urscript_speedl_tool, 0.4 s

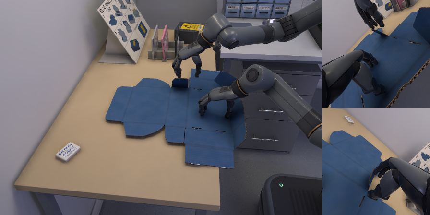R 89 607 962, 1 100 -1, -99 1 11, 52, tips 17 11 124, 26 79 125, 6 80 125, -15 79 121. L 187 680 811, -9 100 1, 93 9 -36, 70, tips 15 -5 123, 28 -90 124, 6 -92 124, -17 -91 121. Base. Camera 699, -2 63 78, 100 3 0

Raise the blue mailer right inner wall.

speedl(in_tool([-0.090, -0.045, -0.091, -0.10, 0.05, -0.33]), a=5) # right
rq_move(157) # right
set_thumb([0.000, 0.011, -0.002]) # right
set_index([0.000, -0.009, -0.001]) # right
set_middle([0.000, -0.007, -0.001]) # right
set_ring([0.000, -0.005, 0.000]) # right
speedl(in_tool([0.000, -0.001, 0.002, -0.16, 0.03, 0.00]), a=5) # left
rq_move(68) # left
set_thumb([0.000, 0.000, 0.000]) # left
set_index([0.000, 0.000, 0.000]) # left
set_middle([0.000, 0.000, 0.000]) # left
set_ring([0.000, 0.000, 0.000]) # left
set_base([0.000, 0.000, 0.000])
